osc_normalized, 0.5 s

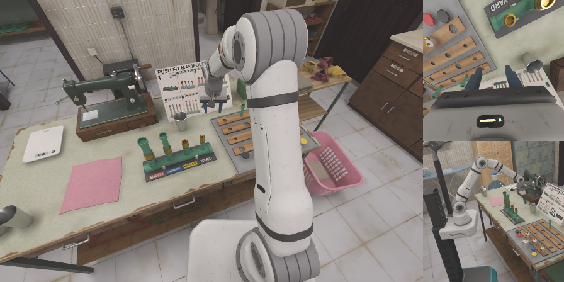R 631 152 235, 17 1 -98, -2 100 1, 53. Camera -1 151 805, 62 1 -78, 1 -100 0

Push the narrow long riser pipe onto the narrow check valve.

[0.422, -0.593, -0.103, -0.012, -0.131, -0.104, 0.04]
